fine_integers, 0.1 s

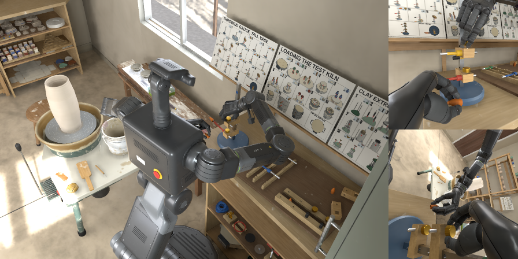R 469 51 192, 33 30 -90, -68 73 -1, 19, tips 15 30 124, 24 65 126, 6 63 125, -10 40 64, -21 39 58. L 404 141 61, 16 -73 -66, -88 19 -44, 9, tips 15 -34 125, 24 -59 126, 6 -58 126, -10 -42 59, -21 -40 54. Base. Camera -613 -738 1315, 54 51 -67, 69 -72 0
46877,5052,19207,-9893,25118,2211,1850,1479,3032,12403,2379,6496,12563,606,6268,12535,-992,4023,6445,-2126,3894,5848,40395,14069,6065,14505,-21802,11097,904,1534,-3410,12487,2351,-5871,12554,612,-5757,12606,-1030,-4164,5936,-2132,-4028,5391,0,0,0

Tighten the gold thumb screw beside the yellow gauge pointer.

46748,4996,19215,-5102,26277,1115,350,1650,3848,12177,2298,5882,12373,602,5622,12248,-992,4022,6145,-2009,3887,5652,40402,14101,6073,14515,-21824,11092,0,1534,-4111,12290,2324,-5616,12479,652,-5308,12449,-1054,-4197,5922,-2081,-3971,5419,-17,-17,-1
